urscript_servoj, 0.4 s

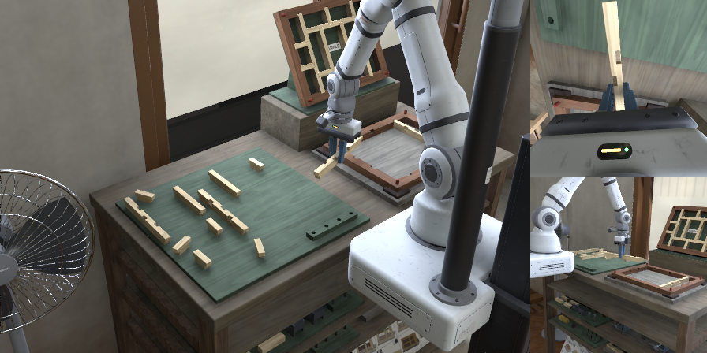R joints 13 30 122 1 26 60, 536 -104 100, -1 0 -100, 96 28 -1, 15. Torso joints 588. Camera -490 996 996, 65 -53 -54, -63 -78 1
servoj([0.2342, 0.5173, 2.1271, 0.0092, 0.4609, 1.0498])
rq_move(219)
set_torso([0.588])

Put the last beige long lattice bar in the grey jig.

servoj([0.2909, 0.5309, 2.0965, 0.0109, 0.4822, 1.2912])
rq_move(254)
